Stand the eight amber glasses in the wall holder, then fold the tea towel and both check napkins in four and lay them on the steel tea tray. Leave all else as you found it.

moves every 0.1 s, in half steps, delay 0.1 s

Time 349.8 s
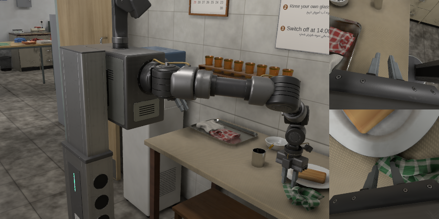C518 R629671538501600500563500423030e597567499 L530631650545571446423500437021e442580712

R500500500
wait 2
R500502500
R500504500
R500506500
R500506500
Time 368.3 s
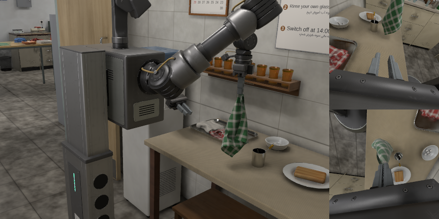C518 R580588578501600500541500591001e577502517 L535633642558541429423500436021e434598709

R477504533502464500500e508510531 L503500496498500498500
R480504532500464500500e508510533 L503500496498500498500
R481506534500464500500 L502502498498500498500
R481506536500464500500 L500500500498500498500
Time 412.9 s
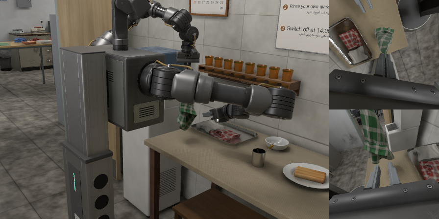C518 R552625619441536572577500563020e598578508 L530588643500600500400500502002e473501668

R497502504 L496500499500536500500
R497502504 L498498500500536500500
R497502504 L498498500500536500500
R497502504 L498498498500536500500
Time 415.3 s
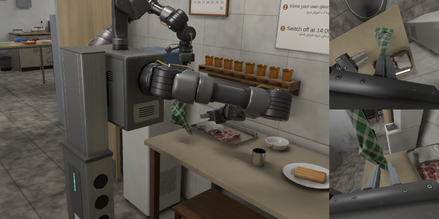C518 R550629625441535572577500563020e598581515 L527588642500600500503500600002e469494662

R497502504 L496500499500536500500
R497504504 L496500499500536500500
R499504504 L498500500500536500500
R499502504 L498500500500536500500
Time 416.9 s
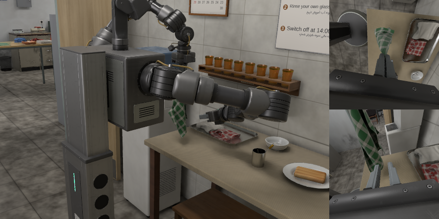C518 R549631628440534572577500564020e597583517 L525588642500600500588500548002e466490657

R498500502 L500500502500522500500e502508516
L500500500500516500500
L498500500500510500500
hold
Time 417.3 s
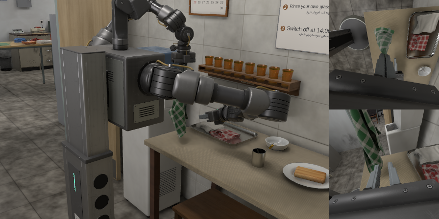C518 R549631628440534572577500564020e597583518 L525588642500600500593500538002e467491659

L500500500500502500500
R500500500 L500500500
hold
hold
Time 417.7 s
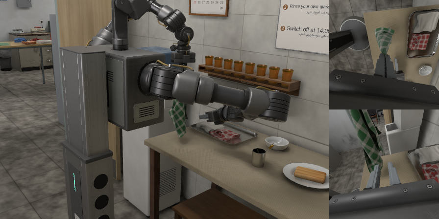C518 R549631628440534572577500564020e597583518 L525588642500600500593500536002e467490659

R500500500
hold
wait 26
R495502505500496500500
R492504515500492500500
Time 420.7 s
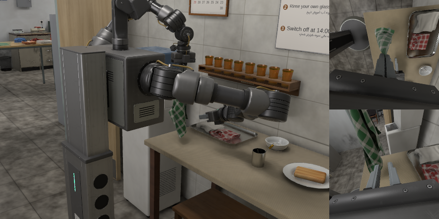C518 R549631628440534572577500564020e597583518 L525588642500600500593500536002e467490659

R487506524500488500500
R482508532500482500504
R479510540502478500500
R478510543500476500500
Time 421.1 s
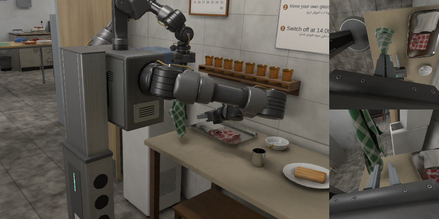C518 R546633635431534564568500573024e597584529 L525588642500600500593500536002e467490659

R477510539500478500500
R475510535500482500500
R470514530500490500500e489502553
R468514528
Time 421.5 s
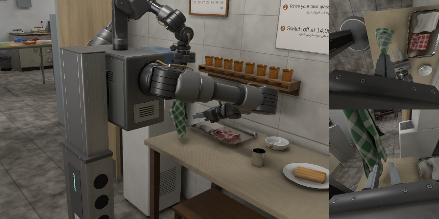C518 R540635642423534555558500581024e595585543 L525588642500600500593500536002e467491659

R466516526500500500503
R464516526
R464516526
R467514524500500498495
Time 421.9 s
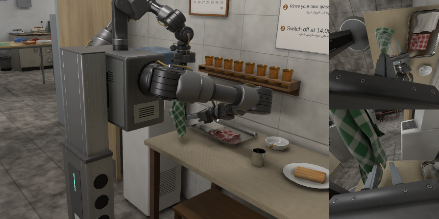C518 R534638647423534554558500582027e593587548 L525588642500600500593500536002e466491659

R471512520
R478510513
R487506506
hold
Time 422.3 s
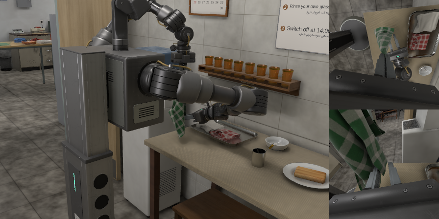C518 R529641651423534554558500582022e590590553 L524588642500600500593500536002e466491659

hold
hold
hold
hold
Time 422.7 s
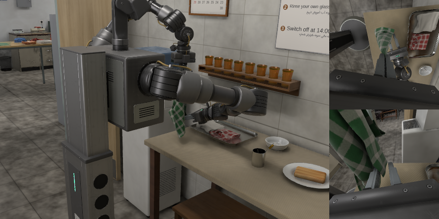C518 R529641651423534554558500582022e590590553 L525588642500600500593500536002e466491659

hold
hold
hold
hold
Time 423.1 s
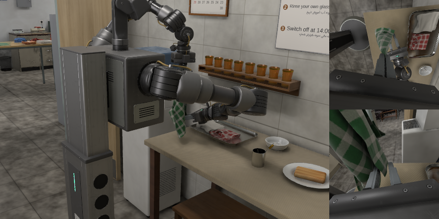C518 R529641651423534554558500582022e590590553 L525588642500600500593500536002e466491659

hold
R500500500500500500478
hold
hold
hold
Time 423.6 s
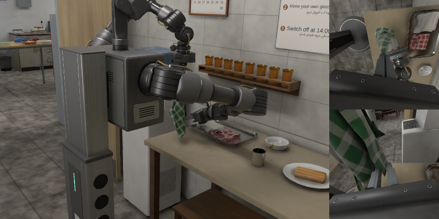C518 R529641651423534554558500582002e590590553 L525588642500600500593500536002e466491659

hold
hold
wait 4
R504498499496502497500 L497500506498500498500
R506494497493502493500 L494500511494498497500
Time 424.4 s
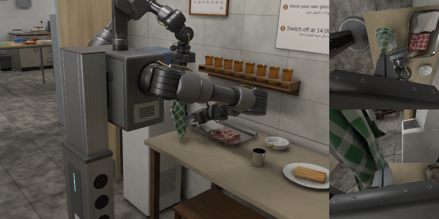C518 R529641651423534554558500582002e591590553 L525588642500600500593500536002e466491660

R511492495491504491500 L494500517493496495500
R511492493489504489500 L491502523491496495500
R513490492488504486500 L491502525489496492500
R515490492484504484500 L490504527487496492500
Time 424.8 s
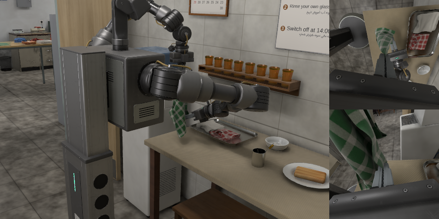C518 R531639650428543554560501580002e592583553 L523588646503600494592499539002e461492668

R515488492484504482500 L490504529487494492500
R517484492483504480500 L488506531487494492500e466526560
R517482492481504479500 L488508533485494490500e461536569
R517482492481506479500 L487510535485494490500e457538567
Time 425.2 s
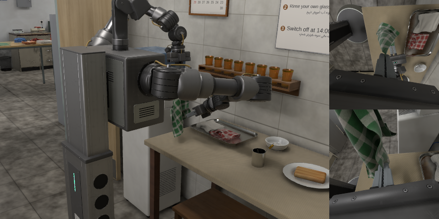C518 R534637648436559550563503578002e593572555 L521589652510598485590498543002e454498680

R515482492479506477500 L487512537483492490500
R515478492479506477500 L489512537483492490500
R515476492479506477500e484426532 L489514537483492490500e454546556
R517474494479506477500 L489518537483492490500e454558560
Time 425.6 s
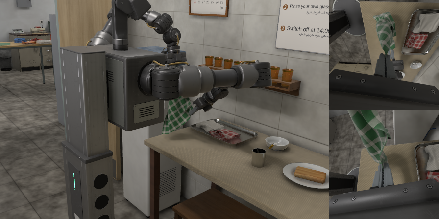C518 R538633646448574542567504575002e591558560 L519592659518595474588497548002e444506692

R517472496477506477500 L489520539483492490500
R513474496477506477500 L489520539483492490500
R513472496479506475500 L489522537481492489500
R513470496479506477500 L492522533483492490500e454560540
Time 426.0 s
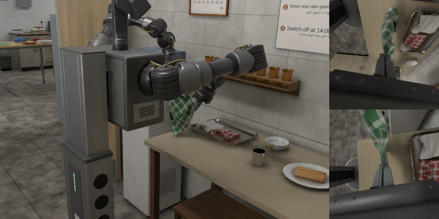C518 R541627645464588531570504571002e585544567 L517596668526589464584497553002e435518703

R510470497479506477500 L492524533483494490500e457564539
R510472499481504479500 L492524533485494490500e460558531
R510472499481504479500 L494526531485492490500e462550525
R508472499481506479500 L494524529485492490500
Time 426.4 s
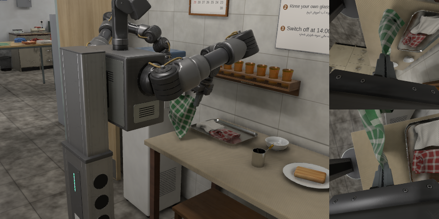C518 R544621645479596519573503568002e576533576 L515601675535582455582497558002e427530709

R506472499484506482500 L495524526487494492500
R504476501486504484500 L495522524487494492500
R506478501486504484500 L497520522489494492500
R506480501488504486500 L497520520491494493500
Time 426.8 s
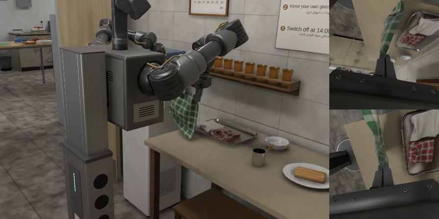C518 R545616645492599508576501565002e566526583 L514606680541575449579499562002e421538712

R502482500489502489500 L496518516493496495500
R502484500491502491500 L496514512494498497500
L499508506496498497500
R502496498498502498500
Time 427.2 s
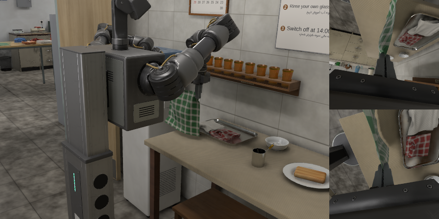C518 R545612645500600501577500564002e560523586 L513610683545571446577500563002e419542713

hold
R500500500
hold
hold
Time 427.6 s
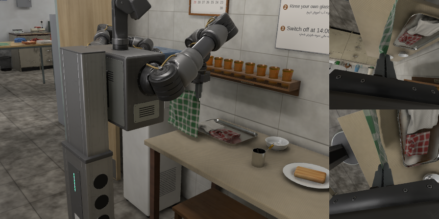C518 R545612645500600500577500563002e560523586 L513610683546571446577499564002e419542714

hold
hold
hold
hold
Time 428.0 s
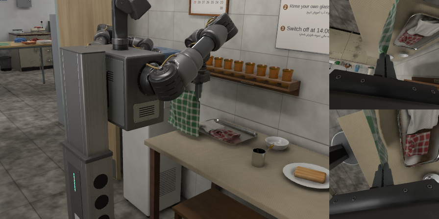C518 R545612645500600500577500563002e560523586 L513610683545571446577499564002e419542714

hold
hold
hold
hold
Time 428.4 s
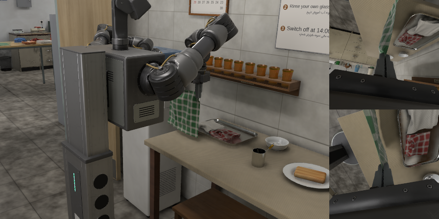C518 R545612645500600500577500563002e560523586 L513610683545571446577499564002e419542714

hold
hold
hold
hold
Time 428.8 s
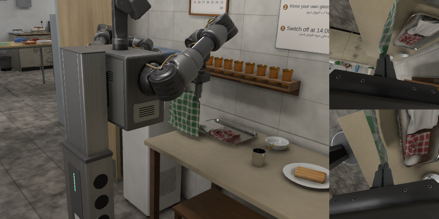C518 R545612645500600500577500563002e560523586 L513610683545571446577499564002e419542714

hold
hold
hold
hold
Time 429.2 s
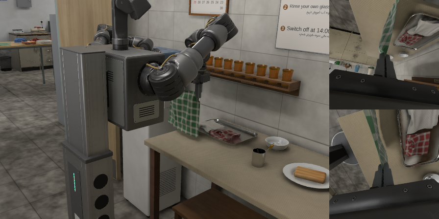C518 R545612645500600500577500563002e560523586 L513610683545571446577499564002e419542714

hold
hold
R497504494 L497504494500500502500
R496510487 L496508487498498502500
R492514481 L492512481498496502500
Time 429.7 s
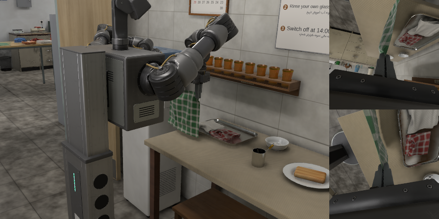C518 R545613644500600500578500563002e561523586 L513611682545571445577500564002e419542714

R491516477 L491516479497496504500
R489518474 L489518476497496504500
R487522474e509504493 L488522472497496504500
R481524475 L481524473496494503500
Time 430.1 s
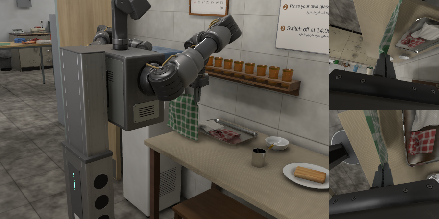C518 R543617639500600501577499563002e564524584 L511615677545571446575503566002e417545714

R477526477 L477526477495494505500
R473528476 L473528478495494505500
R473530476 L473530478495494505500e479528503
R473532476498500502500 L473534476495494505500
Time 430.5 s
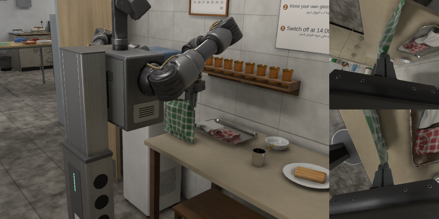C518 R538622635500600501577499563002e565526584 L506620673545571445572508569002e415547715

R471536476 L471534476495494505500
R471536476500500500500 L471536476497494506500
R469538474 L469538476497492506500
R471538474 L469538474495492505500
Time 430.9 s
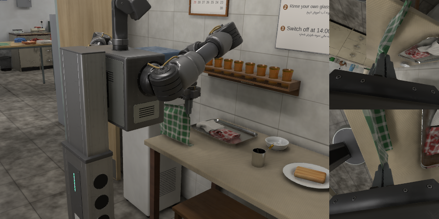C518 R531631629500600500577500563002e566532586 L499628668545571445568513572002e410554715

R471538474 L471536474495492505500
R471536476 L473536476495494505500
R473536476 L473538476495494505500
R475536476e492520515 L473536476496494503500e482534500
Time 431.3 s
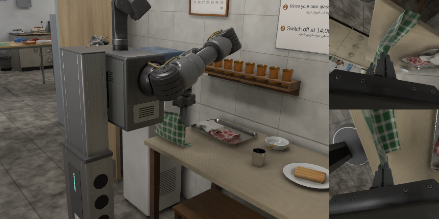C518 R525638624500600500577500563002e566538589 L493636662544571445564518575002e407559715

R475536476 L475534478496494503500e480534499
R475532478 L474532480497494504500
R478530481 L478532481497496504500
R482528483 L482528483497496504500
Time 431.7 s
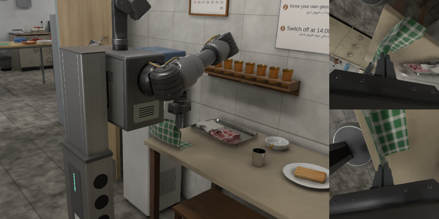C518 R521645620500600500577500563002e564541592 L489642659545571445560521577002e404564715

R484526486 L484526486497496504500
R485522488 L483522488497496504500
R487516490 L487516490497496504500
R493508493 L493508493
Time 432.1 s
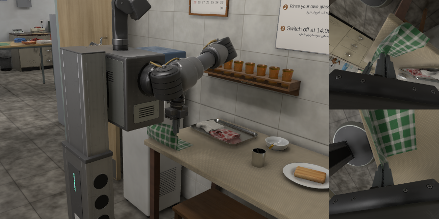C518 R517650617500600500577500564002e563547594 L485648656545571445557524578002e403568715

hold
hold
hold
hold
R504500503498500502500 L503500504498496502500
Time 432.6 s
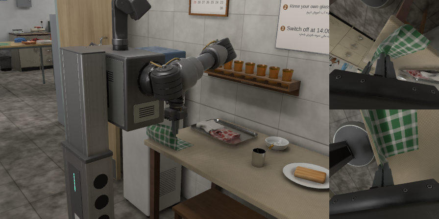C518 R517651617500600500577500564002e563547595 L485648655545571445557525578002e403568715

R507500507 L507502507493494505500
R511502510497500504500 L511502508491490509500
R511502510495500505500 L511502510491488509500
R513502510495500507500 L513504512489486511500
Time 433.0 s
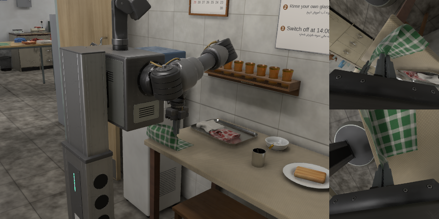C518 R518651618498600498577503564002e564548594 L486648657544570444552531580002e404568715

R515502512495500507500 L515504512486484512500
R516504514495500507500 L516506514486482514500
R518506515495500507500 L516508514486482514500
R518508515493500507500 L518510517484480514500
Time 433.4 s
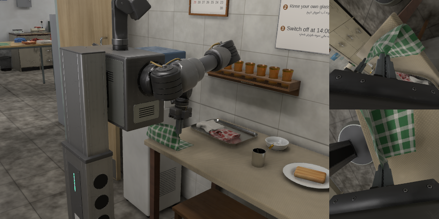C518 R521652621492600494577509564002e566549592 L489650660545569443539542582002e406569715

R518510517493500507500 L518510515482478516500
R518512517493500509500 L518514517482478516500
R518514517493502509500 L520516517482478518500e522506503
R520516517493502509500 L520518517483478518500
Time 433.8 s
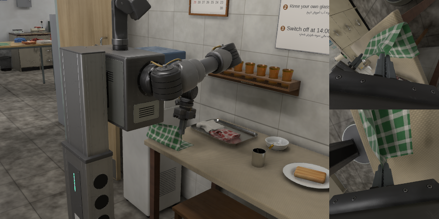C518 R526654625486598488576518562002e568553591 L494653663546566441518558579002e410571715

R520518517493500509500 L520518517483476518500
R518518517493500509500 L518522517482476518500
R516520516493500509500 L518522517482478516500
R516522514493500509500 L518524517482478516500
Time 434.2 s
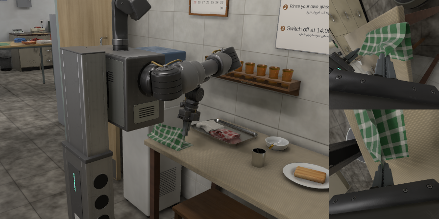C518 R530658628479596483574527561002e568558592 L498657667547565440497569572002e413574716

R518524515493500509500 L516526514484478516500
R518524515493500507500 L516526514484480516500
R515524512493500507500 L516524514484480514500
R513522512493500505500 L513524512486482514500
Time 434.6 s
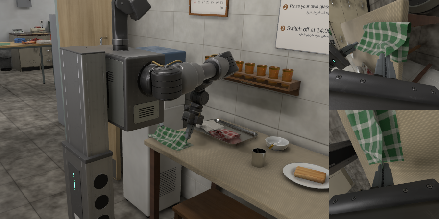C518 R533663631473594478572535560002e565563595 L501662670548563439479576562002e416579715

R513522512495500505500 L511524511486482512500
R513522510495500505500 L511524510489484511500
R511520508495500505500 L511520510490486511500
R509516507495500505500 L509516507491490509500
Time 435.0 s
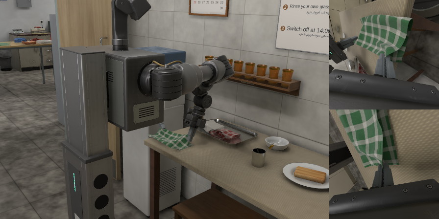C518 R535667633470592475571539558002e562566597 L503667672550562439467578553002e418582715

R507512507 L507514505493492507500
L504510503496494503500
R500502500
hold
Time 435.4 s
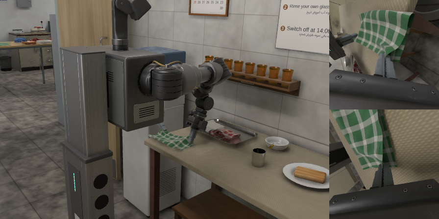C518 R537669634468591473570542558002e560569599 L505669673551561439461579547002e420585714

R498500500500500502500
hold
hold
hold
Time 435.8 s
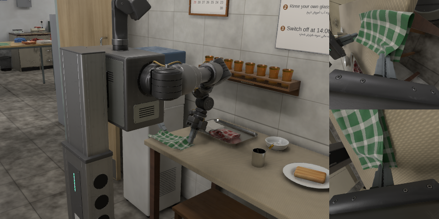C518 R536669634467591473570542558002e560570599 L505669673551561439461579547002e420585714

R500500498500500500521 L500498500500500500515
L500496500
hold
hold
hold
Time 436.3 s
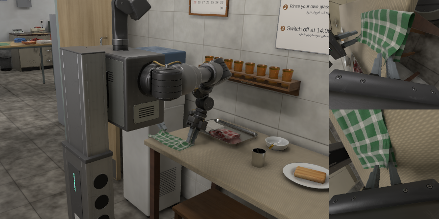C518 R536669634467591473570542558023e560570599 L505669673551561439461579548017e419584714

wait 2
R507498505 L496496503
R515496512 L490494511500500500504
R520494517e485508508 L486490516
R522494517e483512510 L483490518
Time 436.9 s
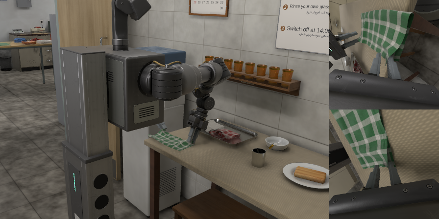C518 R538669636467591473570542558023e558570600 L503668674551561439461579548017e418583715

R520492515e483510510 L482486518500500502500
R520488513e487502508 L484484516
R521478509503500496500 L486484512503502504500
R524466505505500493500 L489486509507502507500
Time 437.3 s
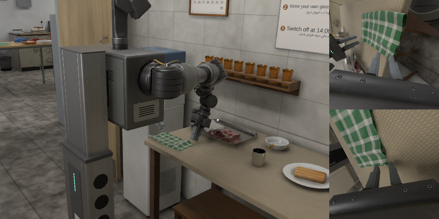C518 R543667639467591473570542558023e556571601 L500665678550562440460578548021e414580715

R526448501508500489500 L491482507511500510500
R529436496510500487500 L491478507515500512504
R534426486512500485500 L491470507518500515500e505454505
R536422472512500485503 L491466507520500517503
